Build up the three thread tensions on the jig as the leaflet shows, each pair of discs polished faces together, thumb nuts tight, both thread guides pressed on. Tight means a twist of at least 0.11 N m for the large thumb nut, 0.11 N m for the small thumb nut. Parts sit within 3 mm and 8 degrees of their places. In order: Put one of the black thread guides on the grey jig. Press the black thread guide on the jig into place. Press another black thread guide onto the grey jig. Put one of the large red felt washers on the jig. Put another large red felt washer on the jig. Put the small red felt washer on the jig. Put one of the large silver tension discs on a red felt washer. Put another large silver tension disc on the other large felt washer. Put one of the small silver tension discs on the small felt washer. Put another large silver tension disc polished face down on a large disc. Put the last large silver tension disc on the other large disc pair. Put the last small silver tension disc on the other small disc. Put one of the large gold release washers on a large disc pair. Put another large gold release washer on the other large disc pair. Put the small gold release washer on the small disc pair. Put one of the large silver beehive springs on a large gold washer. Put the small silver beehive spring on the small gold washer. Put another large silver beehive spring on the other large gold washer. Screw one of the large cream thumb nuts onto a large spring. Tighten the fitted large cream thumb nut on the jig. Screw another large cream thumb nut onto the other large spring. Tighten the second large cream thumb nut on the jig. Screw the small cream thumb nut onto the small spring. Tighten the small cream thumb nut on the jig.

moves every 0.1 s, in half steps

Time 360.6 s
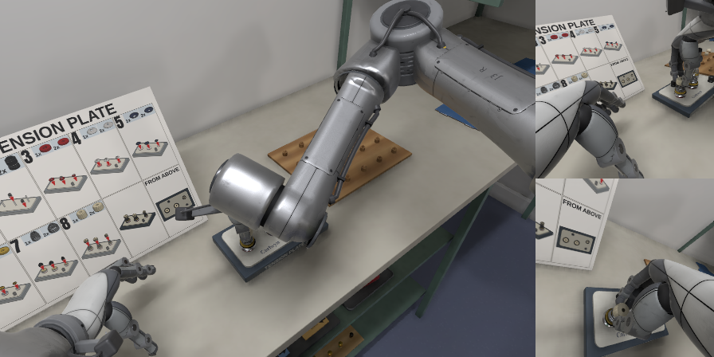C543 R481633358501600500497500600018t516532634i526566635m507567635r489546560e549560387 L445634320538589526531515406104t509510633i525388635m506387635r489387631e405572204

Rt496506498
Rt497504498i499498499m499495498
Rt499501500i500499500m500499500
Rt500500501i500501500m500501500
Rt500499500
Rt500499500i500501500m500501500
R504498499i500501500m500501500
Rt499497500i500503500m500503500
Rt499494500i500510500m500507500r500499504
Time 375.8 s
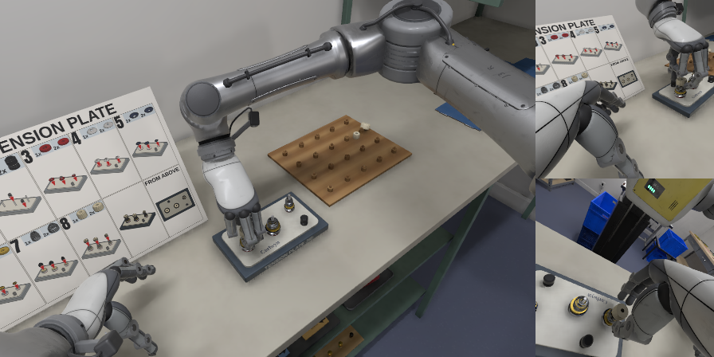C543 R481633357498600498544499410035t514525634i526576636m507577635r489544571e551560388 L445634320538589526531515406104t509510633i525388635m506387635r489387631e405572204

R504500501503470497500
R502500500502488499500
hold
hold
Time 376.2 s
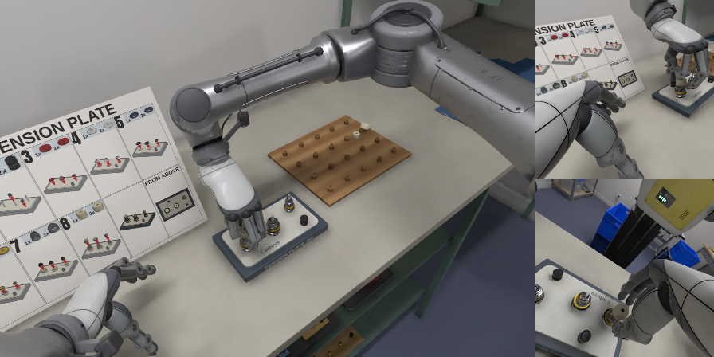C543 R481633357499600499552500415035t514525634i526576636m507577635r489544571e547561386 L445634320538589526531515406104t509510633i525388635m506387635r489387631e405572204

Ri500499500m500499500
Rt501504500i500495500m500496500
R504500501t501505500m500495500
Ri500494500m500495500
Rt501504500i500494500m500495500
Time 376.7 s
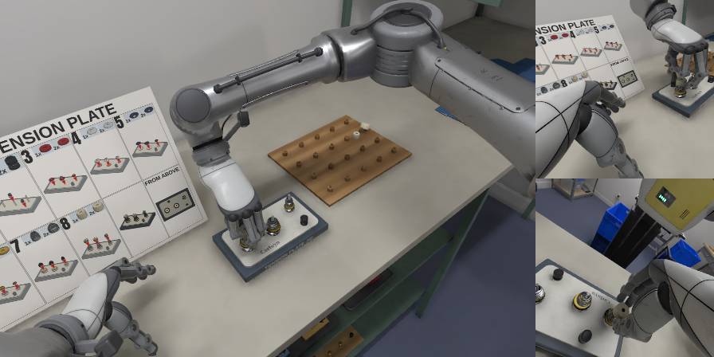C543 R482633357499600499552500415027t515529634i526572636m507573635r489544571e547561386 L445634320538589526531515406104t509510633i525388635m506387635r489387631e405572204

Rt501503500i500494500m500495500
Rt501504500i500494500m500495500
Rt500499500i500494500m500495500
Rt500501500i500498500m500499500
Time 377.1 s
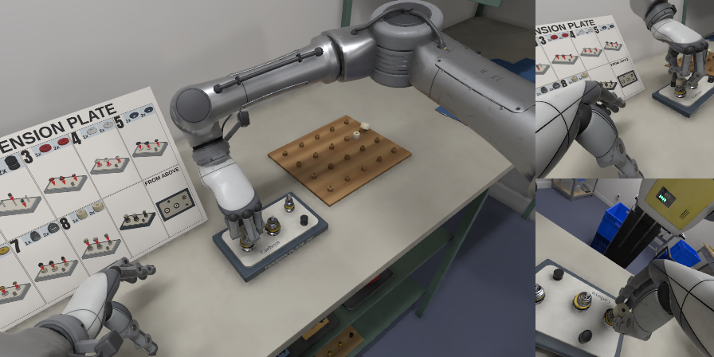C543 R482633357499600499552500415020t515531634i526566636m507567636r489544571e547561386 L445634320538589526531515406104t509510633i525388635m506387635r489387631e405572204

Rt500505499i499497499m499498499
Rt501511498i499496498m499497498r500500497
R502500500500508500500t501510497e500496500
R502500500500520500500t501510497i499494498m500495498r500500497
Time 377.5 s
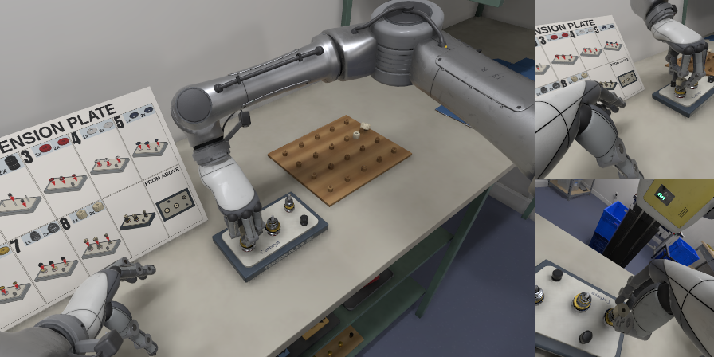C543 R481633357500600499549500413018t515532634i526565636m506567635r489544568e547560386 L445634320538589526531515406104t509510633i525388635m506387635r489387631e405572204

R502498500500534500500t501509498r500500497
R502500499500546502500t501509498r500500497
R504500501500552502500t501509498r500500497e540492514
R504500501500554502500t501509498r500501497
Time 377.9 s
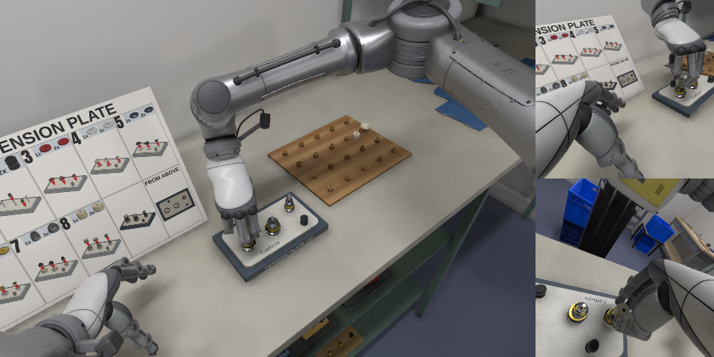C543 R481634357499600500518500402018t515532634i526565636m507566635r489544565e554559389 L445634320537589526531515406104t509510633i525388635m506387635r489387631e405572204

R502500500500554500500
R502500500500554500500t501509498r500501497
R502500500500552502500e541486510
R502498500500552502500
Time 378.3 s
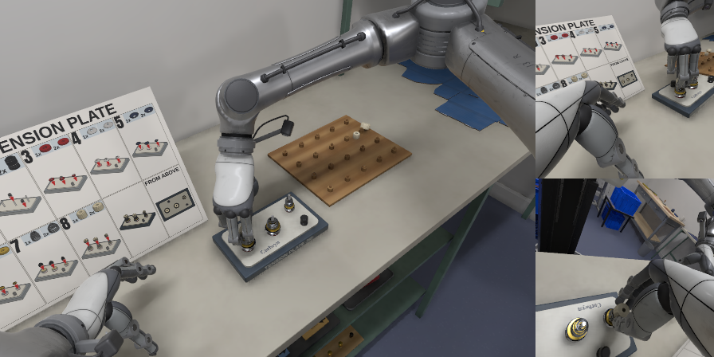C543 R481634357499600500485500401018t515532634i526565636m507566635r489545562e563556391 L445634320538589526531515406104t509510633i525388635m506387635r489387631e405572204

R502498500500554502500t500509498r500501499
R504498499500554502500t500509498
R504498499500554502500t500509498r500502499e533466500
R502498500500554500500t500509498
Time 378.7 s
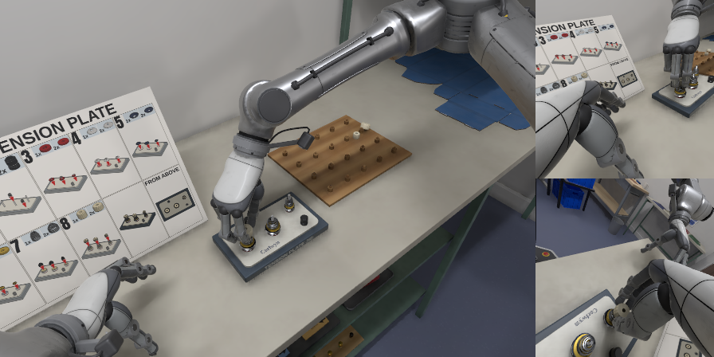C543 R481634357499600500444500417018t515532634i526565636m507566635r489546561e571550392 L445634320538589526531515406104t509510633i525388635m506387635r489387631e405572204

R502498500500554500500t500509498
R504498501501552502500t500509498e507440487
R504498501501546502500t500509498
R502498500501540502500t500509498
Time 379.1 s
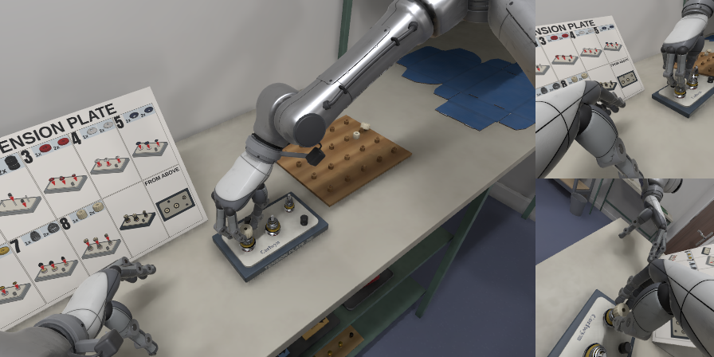C543 R481634357500600501419500441018t515532634i526565636m507567635r489547560e573537389 L445634320538589526531515406104t509510633i525388635m506387635r489387631e405571204

R501500502502536500500t500509498e476438472
R504498499500532500500t500509498e496476489
R505500497500534500500t500509498
R504500499500538502500t500509497
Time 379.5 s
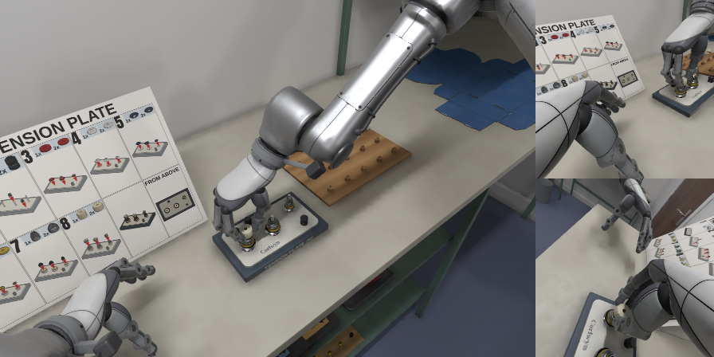C543 R481634357500600501407501463017t515532634i526564635m507567635r489547560e574533388 L445634320538589526531515406104t509510633i525388635m506387635r489387631e405572204

R506500501500544502500t500509498
R504500501501550502500t500509498
R504500501502554500500t500508498e519564517
R502498500500556500500t500508498
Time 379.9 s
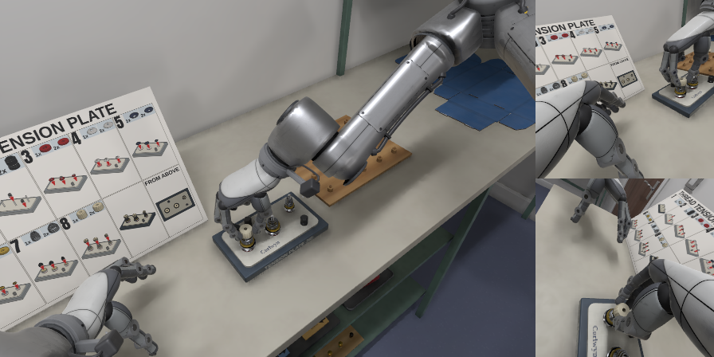C543 R481633357500600501400500498017t516533634i526565636m507567636r489547560e582549393 L445634320537589526531515406104t509510633i525388635m506387635r489387631e405571204

R502500500500556502500t500508498
R504500501501554502500t500508498
R504498501502554500500t500508498
R504498501502554499500t499508498m500494498e462516497
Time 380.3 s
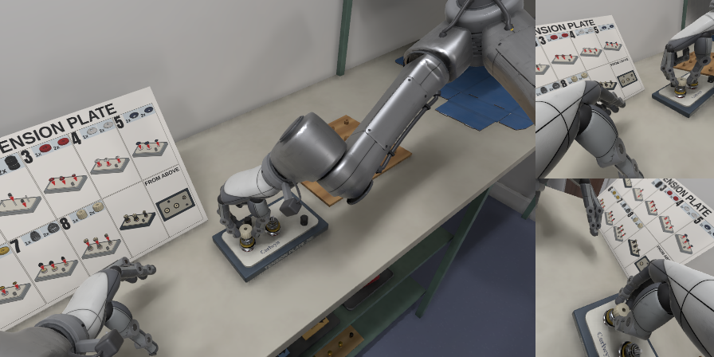C543 R481633358500600500407500536017t516533634i526565636m507567636r489547560e580557394 L445634320538589526531515406104t509510633i525388635m506387635r489387631e405571204

R504498501500554498500t499508498
R504498501500554498500t499508498
R504500501502554499500t499508498
R504500501502554499500t499508498e443506491
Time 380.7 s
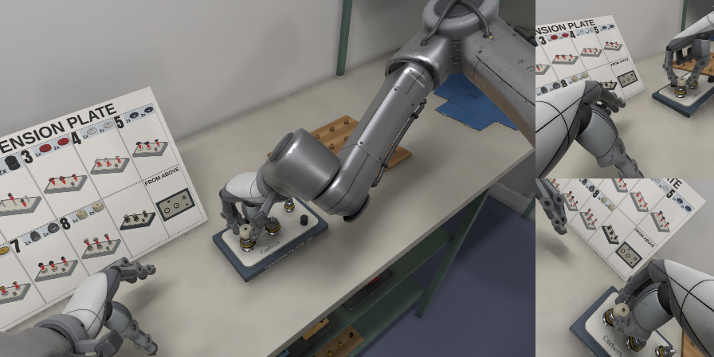C543 R481633358500600500424500564017t516533634i526565636m507567636r489547560e571559393 L445634320537589526531515406104t509510633i525388635m506387635r489387631e405572204

R504500501502554499500t499508498
R504498499500554498500t499508498
R504498499500554500500t499508498e442500484
R504500499500554500500t499508498e441488482
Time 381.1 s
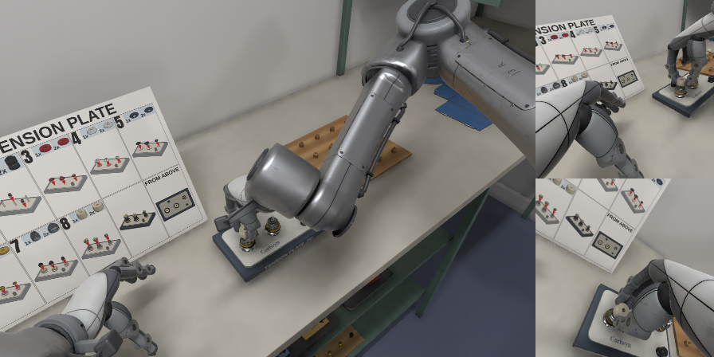C543 R481633358500600500458500591017t516532634i526565636m507567636r489547560e560559391 L445634320538589526531515406104t509510633i525388635m506387635r489387631e405572204

R504498499502554499500t499508498
R504498499502552499500t499508498
R504498499500544498500t499508498
R504498499500534498500t499508498e472502489
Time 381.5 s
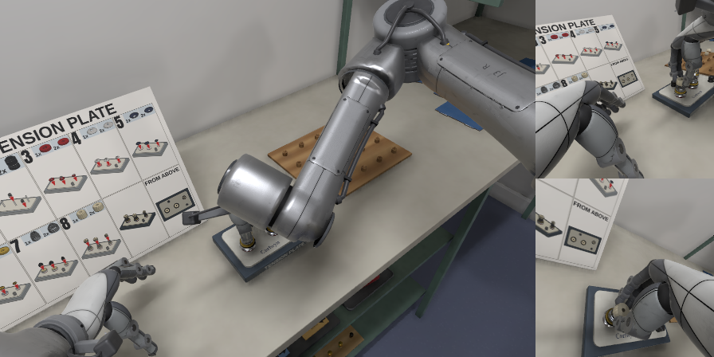C543 R481633358501600500491500600017t516532634i526565636m507567636r489547560e550559388 L445634320538589526531515406104t509510633i525388635m506387635r489387631e405571204

R504498499500520500500t499508498
Rt499508498
Rt499508498
Rt499508498
Rt499507498
Rt500503499i499498499m500498499
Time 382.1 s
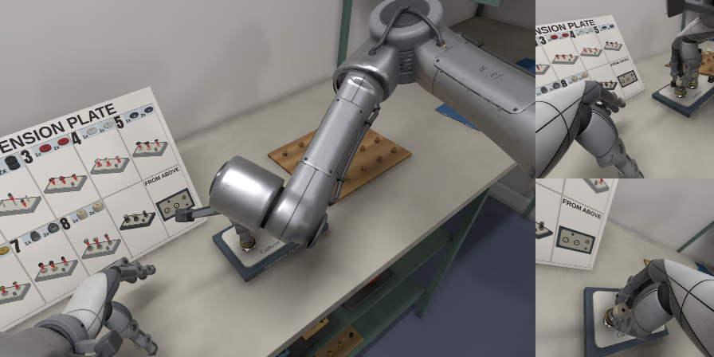C543 R481633358501600501498500600019t515532634i526565636m507568636r489547560e548559387 L445634320538589526531515406104t509510633i525388635m506387635r489387631e405572204

Rt500499500i500501500m500501500
hold
Ri500501500m500501500
Rt500499500i500501500m500501500
Rt500498500i500502500m500502500
Rt499494500i500506500m500506500r500499502
Rt499493500i499511499m500507499r500498505
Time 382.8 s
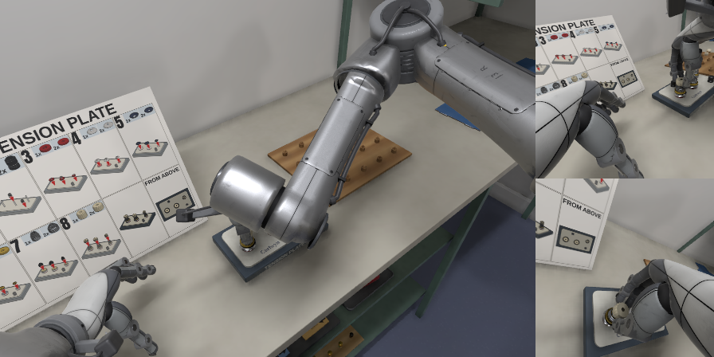C543 R482633358501600500497500600028t515527634i527571636m507573636r489546561e548559387 L445634320538589526531515406104t509510633i525388635m506387635r489387631e405572204

Rt499496500i499508500r500499506
Rt500499500i499504500r500499506
Rr500499505
Ri500499500r500498504
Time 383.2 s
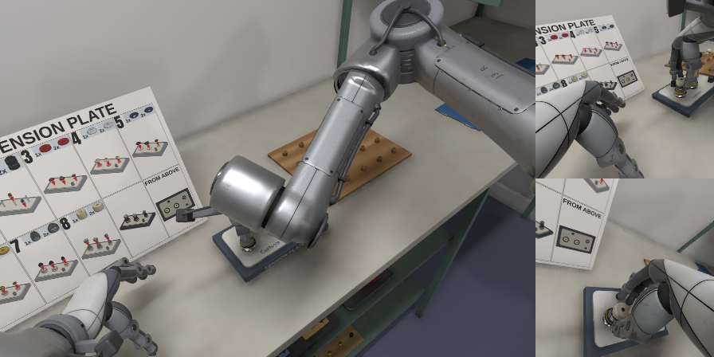C543 R482633358501600500497500600036t514525634i526577636m507576635r489545568e548559387 L445634320538589526531515406104t509510633i525388635m506387635r489387631e405572204

R504498499500486500500r500499503
R504500499500468500500
R504500501500446500500
R502500500500428500500e561492521
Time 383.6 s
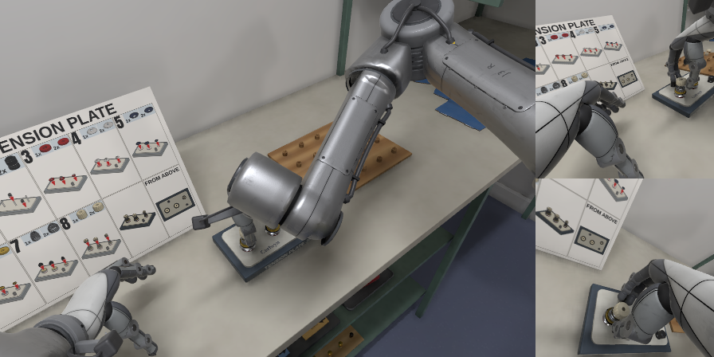C543 R482634358501600501470500595035t514525634i526576636m507576635r489544571e553559388 L445634320538589526531515406104t509510633i525388635m506387635r489387631e405572204

R502498500500418500500
R502496499500414502500
R504496499498414501500e590492519
R504496501498414501500
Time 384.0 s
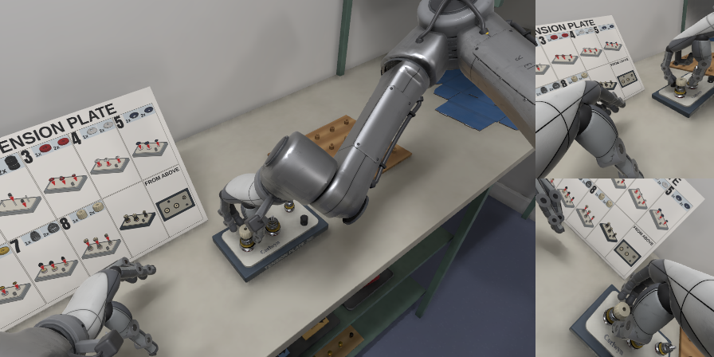C543 R481634358502600501421501561035t514525634i526576636m507576635r489544571e568557393 L445634320538589526531515406104t509510633i525388635m506387635r489387631e405572204

R504496501500414502500e578484510
R502498500499414504500
R502498500498414501500
R502498500498414501500e517444490
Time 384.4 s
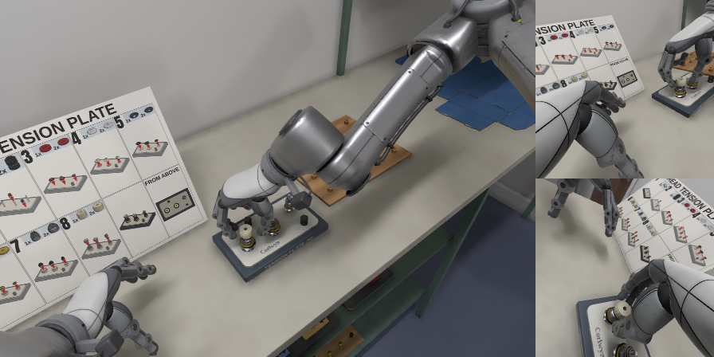C543 R482634357501600502400501505035t514525634i526576636m507576635r489544571e581552393 L446634320537589526531515406104t509510633i525388635m506387635r489387631e405572204

R500496500498422501500
R500496498498434501500
R501498496496440501500
R499498494498452501500
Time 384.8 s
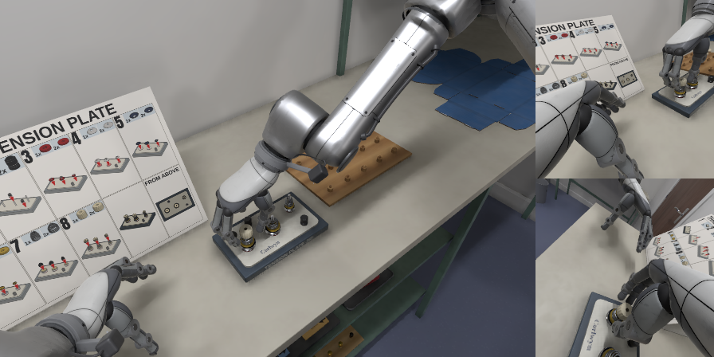C543 R482634357499600500409500458035t514525634i526576636m507576635r489544571e574534388 L446634320537589526531515406104t509510633i525388635m506387635r489387631e405572204

R495490505501468502500e375364405
R496490507502476500500e414424437
R506494501500476498500e460480476
R511504498500476498500e484512500
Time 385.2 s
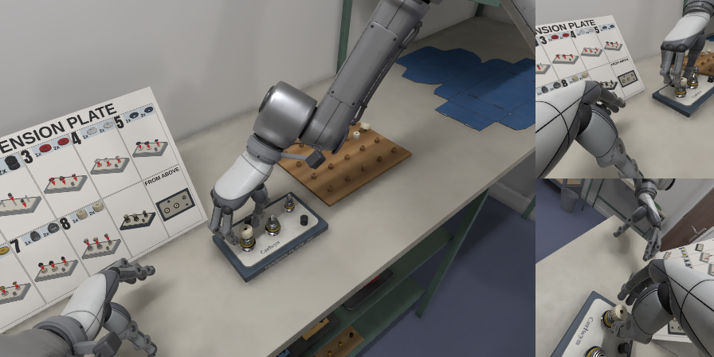C543 R480633357498600501417499444035t514525634i526576636m507577635r489544571e559518377 L445634319538589526531515406104t509510633i525388635m506387635r489387631e405572204

R508504500500476498500e483514502
R504500499498474500500e481514502
R500498498498456500500e469518501
R500500498500432500500e455528498
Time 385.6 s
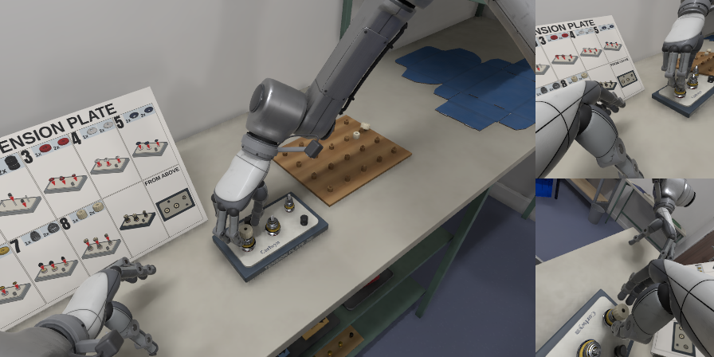C543 R481633357498600501432499426035t514525634i526576636m507577635r489544571e557520377 L445634320537589526531515406104t509510633i525388635m506387635r489387631e405572204

R502500499500418498500e454542503
R502500500499416498500e460560513
R502498500499416498500e463570518
R502500499498414500500e461576516
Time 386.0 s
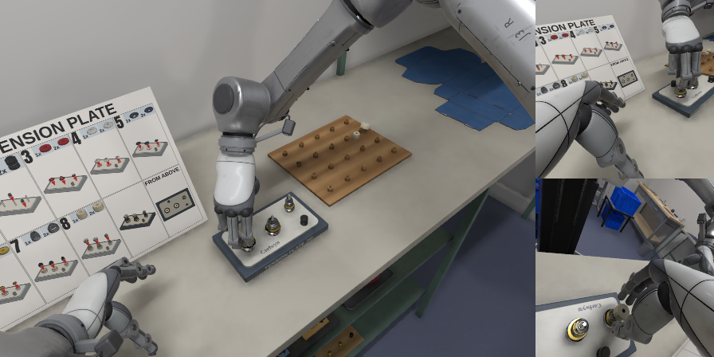C543 R482633357499600500493500400035t514525634i526576636m507577635r489544571e549530379 L445634320537589526531515406104t509510633i525388635m506387635r489387631e405572204

R502500499500414500500e458578511
R500500500500416498500e454572503
R498500500500430498500
R499498498498450500500
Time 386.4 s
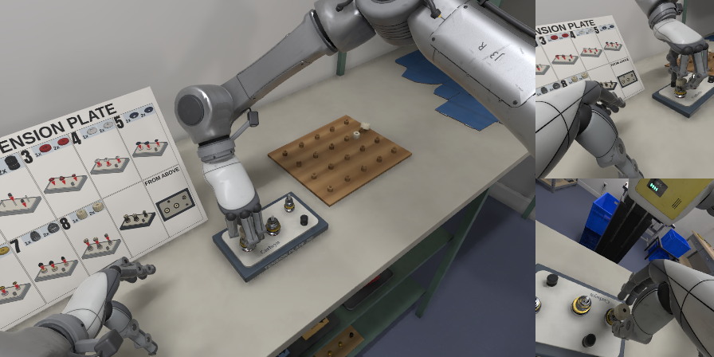C543 R482634358499600500545500411035t514525634i526576636m507577635r489544571e542542380 L445634320538589526531515406104t509510633i525388635m506387635r489387631e405571204

R501498496500472500500
R500496498500488500500
hold
hold
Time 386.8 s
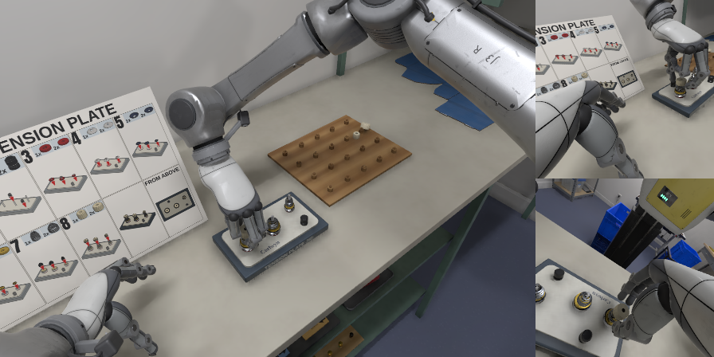C543 R482633357499600499553500415035t514525634i526576636m507577635r489544571e539542378 L445634320538589526531515406104t509510633i525388635m506387635r489387631e405571204

R502500499t500501500i500498500m500499500
Rt501505500i500494500m500496500
Rm500495500
Rt501505500i500494500m500495500
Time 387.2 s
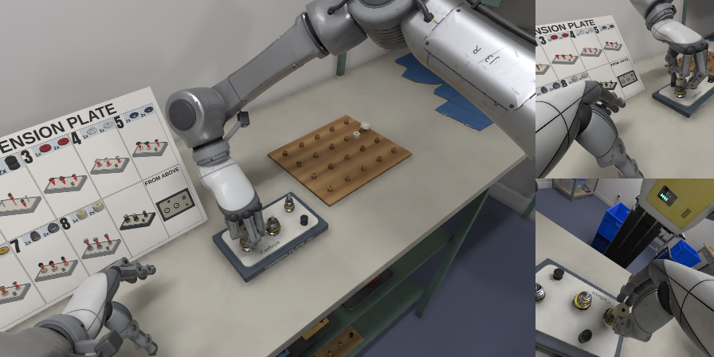C543 R482634357499600499553500415026t515529634i526571636m507572635r489544571e538542378 L445634320538589526531515406104t509510633i525388635m506387635r489387631e405571204

Rt501504500i500494500m500495500
Rt501504500i500494500m500495500
Rt500499500i500494500m500495500
Ri500499499m500495500
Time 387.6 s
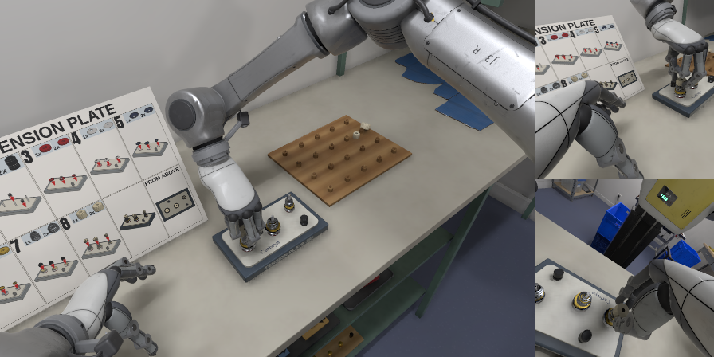C543 R482634357499600499553500415020t515531635i526567636m507567635r489544571e538542378 L445634320538589526531515406104t509510633i525388635m506387635r489387631e405571204

Rm500495500
Rt500505499i499495498m500499499
Rt501508499i499493499m499498499r500500498
R502500500500510500500t501509498i499493499m499498498r500500497
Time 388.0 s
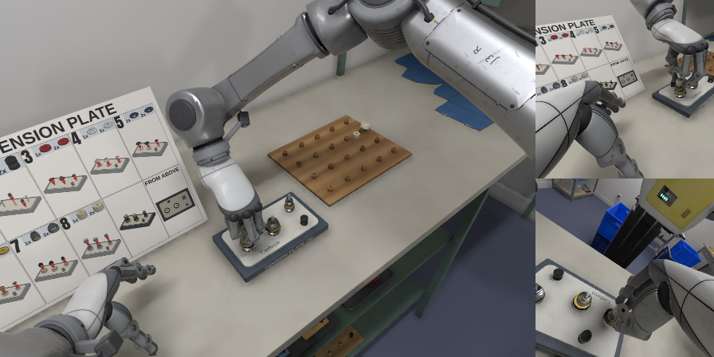C543 R482634357499600499553500415018t515531634i526566636m507566635r489544571e539542378 L445634320538589526531515406104t509510633i525388635m506387635r489387631e405571204

R502500500500522500500t500506499r500500497
R504500501500536500500t500506499r500500497
R504500501500546500500t500507498i498493498r500500497
R504500501500552502500t500508498m500497499r500500497
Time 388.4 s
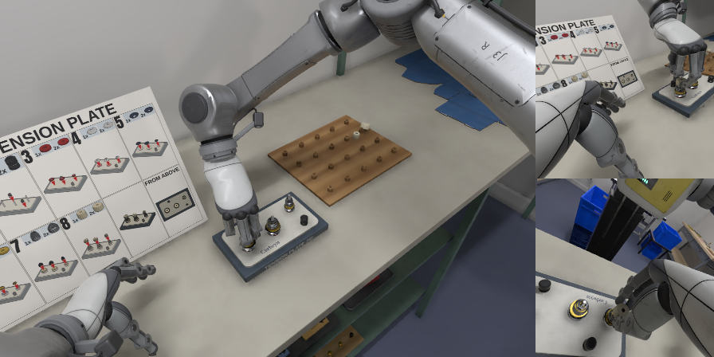C543 R481634357500600500527500404017t515532634i526565636m506566635r489544566e543542381 L445634320538589526531515406104t509510633i525388635m506387635r489387631e405571204

R504498501500554502500t500509498r500501497
R504498501500554502500t500508498r500501497
R504500501500554500500t500508498i499492498r500501497
R504500501500556502500t500508498r500501497
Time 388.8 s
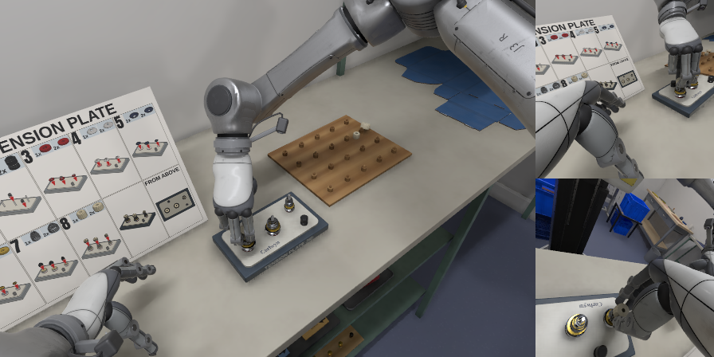C543 R481634357499600500494500400017t516532634i526566636m506566635r489545563e553541385 L445634320538589526531515406104t509510633i525388635m506387635r489387631e405571204

R504500501500554502500t500508498
R504500501500554502500t500508498r500501498e539488507
R504500501500554500500t500508498r500501499
R504498501500554500500t500508498m500498500
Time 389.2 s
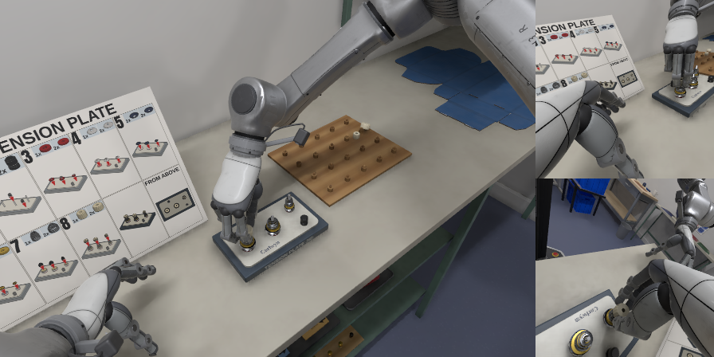C543 R481634357500600501452500412017t516532634i527565636m506565635r489546560e561537386 L445634320538589526531515406104t509510633i525388635m506387635r489387631e405572204

R504498501500554502500t500508498
R504500501500554502500t499508498
R504500501500554502500t499508498
R504500501500554500500t499508498i498492497
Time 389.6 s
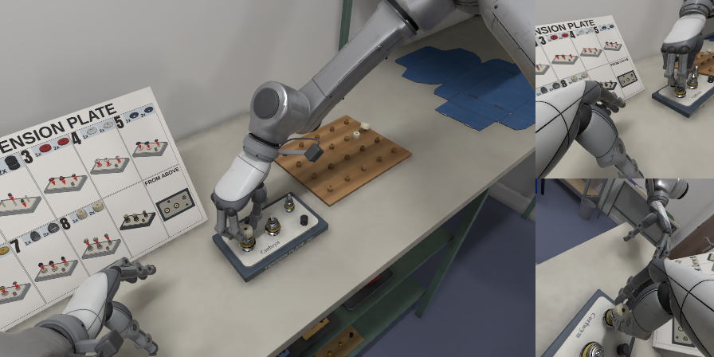C543 R481634357499600500426500433017t516532634i527565636m506566635r489546560e568534387 L445634320538589526531515406104t509510633i525388635m506387635r489387631e405572204

R504500501502554500500t499508498
R504500501502554500500t499508498
R504500499501554502500t499508498
R504500499500554502500t499508498
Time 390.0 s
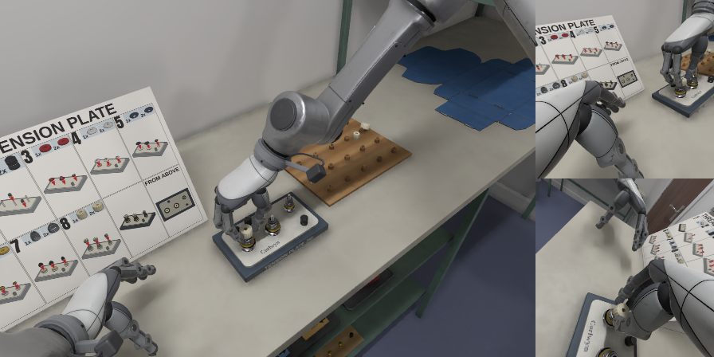C543 R481634358499600501405500470017t516532634i527565636m506566635r489546560e569528384 L445634320538589526531515406104t509510633i525388635m506387635r489387631e405572204

R504500501500554500500t499508498
R504500499500554500500t499508498
R504500499502554500500t499508498
R504498499502554500500t499508498
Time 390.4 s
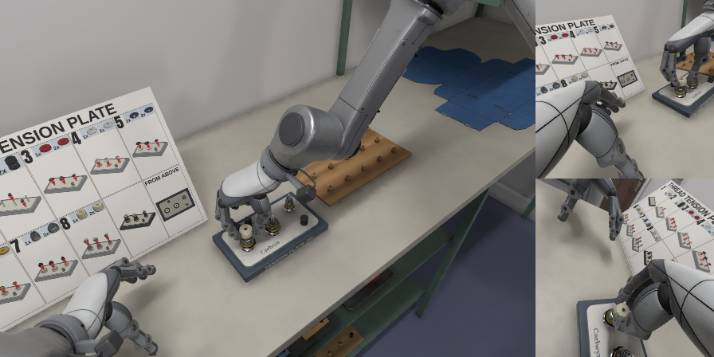C543 R481634358499600501400499509017t516533634i527565636m506566635r489546560e566522381 L445634320538589526531515406104t509510633i525388635m506387635r489387631e405572204

R504498499500554500500t499508498e472492489
R504498499500554500500t499507498e478508499
R504498499502554499500t499508498e480520506
R504500499502554499500t498507498e478526507
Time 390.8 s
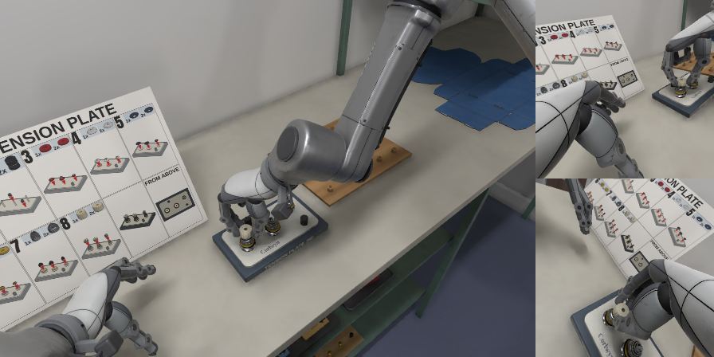C543 R481634358500600501411500546017t516533634i527565636m506566636r489546560e562523380 L445634320538589526531515406104t509510633i525388635m506387635r489387631e405572204

R504500499502554500500t498507498i498491497e477532509
R504500499500552500500t498507498e472532506
R504498499500552500500t498507498
R504498499500554498500t498507498
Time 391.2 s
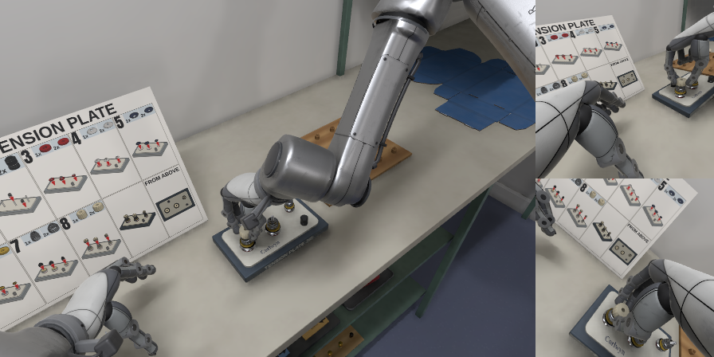C543 R481634358500600500431500572017t516532634i527565636m506566636r489546560e556528381 L445634320538589526531515406104t509510633i525388635m506387635r489387631e405572204

R503498497502554499500t498507498
R503498497502554499500t498507498
R502498499500552500500t498507498
R504498499500554500500t498507498e451494472
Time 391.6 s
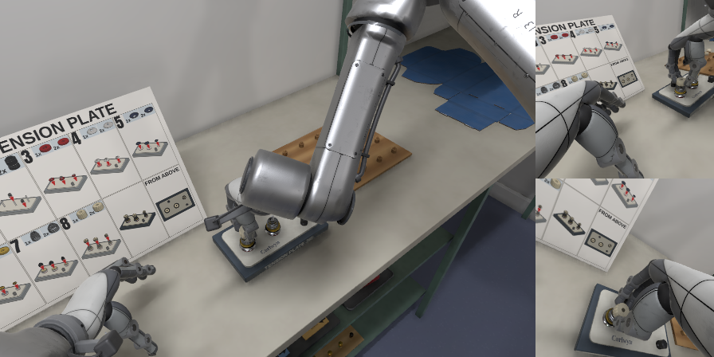C543 R481634358501600500468500595017t516532634i527565636m506566636r489546560e546527376 L445634320538589526531515406104t509510633i525388635m506387635r489387631e405572204

R504498499500552500500t498507498
R503498497502544499500t498508498
R504498499500532498500t498508498
R504498499500518500500t498507498
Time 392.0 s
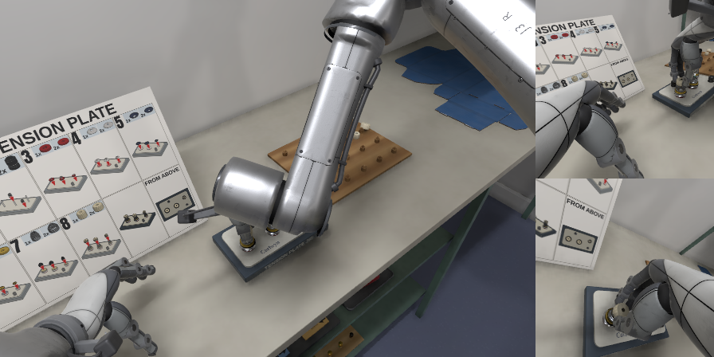C543 R482634358501600500494500600017t516533634i527565636m506566636r489546560e539527372 L445634320538589526531515406104t509510633i525388635m506387635r489387631e405572204

R504498499t498507498m500497498
Rt498507498
Rt498507498
Rt498506499i498493498m500498500
Rt499503499i499497499m500499500
Rt500499500i500501500m500501500
hold
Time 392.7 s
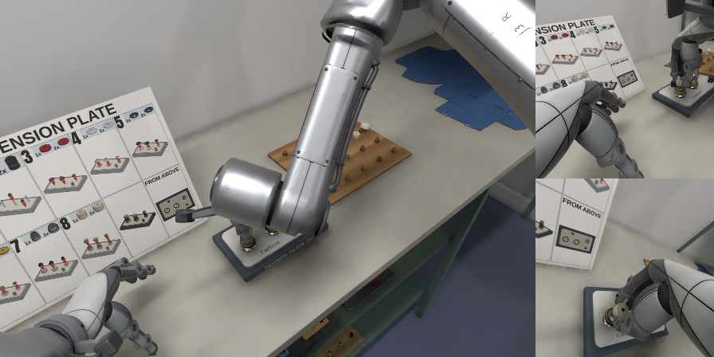C543 R482634358501600501497499600018t515532634i527566636m506566636r489546560e538527372 L445634320538589526531515406104t509510633i525388635m506387635r489387631e405571204

Rt500499500
Rt500499500i499500500m500501500
Rt500497500i500502500m500503500
Rt499494500i499507499m500508500r500499502
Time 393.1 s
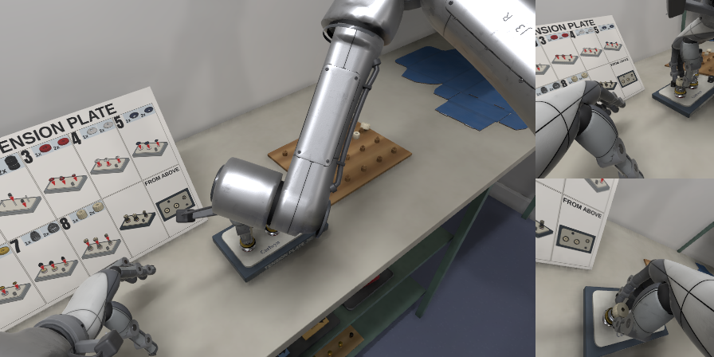C543 R482634358501600500497500600021t515530634i527568636m506568635r489546560e538527372 L445634320538589526531515406104t509510633i525388635m506387635r489387631e405572204

Rt499493500i500511499m500508500r500499506
Rt499496500i499509499r500499507
Rt500499500i499504500r500499506
Ri499499500r500499505
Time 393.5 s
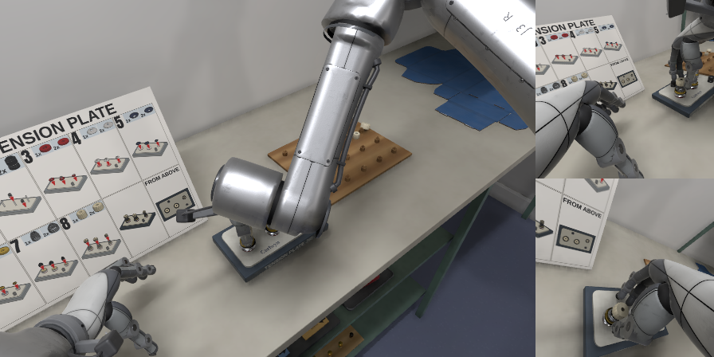C543 R482634358501600500497500600036t514524634i526578635m506576635r489545566e538527372 L445634320538589526531515406104t509510633i525388635m506387635r489387631e405572204

Rr500498504
R502498499500486500500
R502498499500466500500
R504498499500444500500e542500524
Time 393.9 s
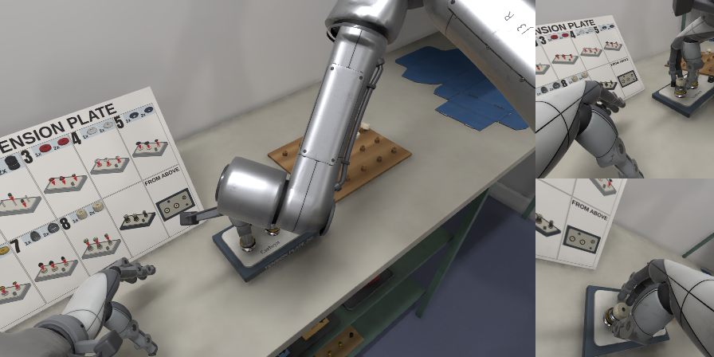C543 R481633358501600501486500599035t514525634i526576635m506576635r489543571e540527373 L445634320538589526531515406104t509510633i525388635m506387635r489387631e405572204

R504500499500426500500
R504498499500416502500e573508540
R504498501500414502500
R504498501498414501500
